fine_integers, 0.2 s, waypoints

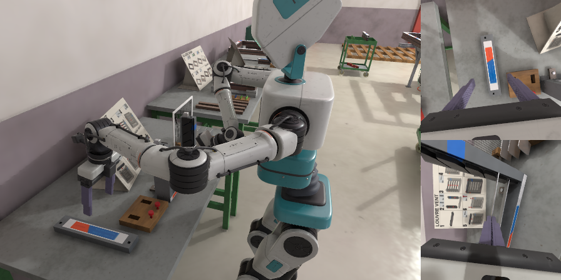R 455 6 122, 82 0 -57, -57 0 -82, 1. L 580 399 173, 20 0 -98, 0 -100 0, 95. Base. Camera 47 966 772, 26 -84 -47, -95 -30 2
45494,589,12194,-16374,16476,-8563,110,58035,39925,17337,-31222,44,-3144,9487,0,0,0

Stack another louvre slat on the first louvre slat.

45940,573,11893,-16364,16468,-8578,10,58058,39947,17356,-31225,36,-3122,9487,6,2,-3
